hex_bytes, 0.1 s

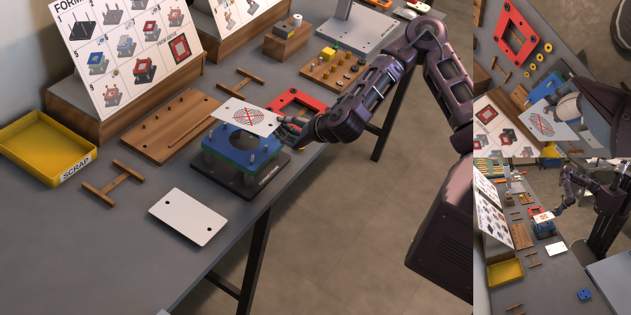R 211 916 1090, -81 9 59, 18 98 9, 0, tips 15 36 104, 18 45 105, 5 43 105, -10 40 101, -23 41 92. Base. Camera 1080, 8 69 72, 99 -11 0

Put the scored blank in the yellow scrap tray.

8047FD7F8800800800FFF80080080080080080080080080080080080080080080081980D811
